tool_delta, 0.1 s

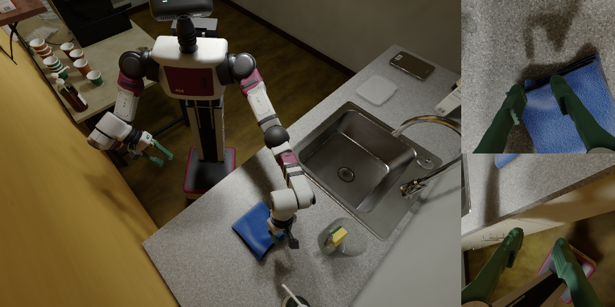R -240 714 402, 64 75 -19, -77 61 -17, 38. L 180 801 149, 14 96 -25, -86 -1 -51, 32. Camera 1791, 1 86 51, 100 -1 0

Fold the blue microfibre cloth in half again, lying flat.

R500500500 L500500500498499511510
